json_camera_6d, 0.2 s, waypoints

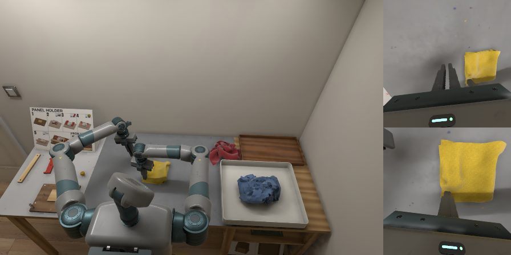R -294 315 1572, -2 71 70, 96 22 -20, 0. L -384 175 1632, 17 75 63, 98 -4 -22, 10. Base. Camera 1349, 2 -71 -70
{"right": {"position": [-0.294, 0.315, 1.572], "rotation": [0.294, -0.666, 0.686, 0.956, 0.219, -0.197], "gripper": 0.000}, "left": {"position": [-0.384, 0.175, 1.632], "rotation": [0.137, -0.655, 0.743, 0.975, -0.044, -0.218], "gripper": 0.010}, "base": [0.000, 0.000, 0.000]}

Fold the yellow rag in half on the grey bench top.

{"right": {"position": [-0.294, 0.317, 1.574], "rotation": [0.293, -0.668, 0.684, 0.956, 0.212, -0.203], "gripper": 0.000}, "left": {"position": [-0.316, 0.192, 1.646], "rotation": [0.120, -0.609, 0.784, 0.990, 0.015, -0.140], "gripper": 0.010}, "base": [0.000, 0.000, 0.000]}
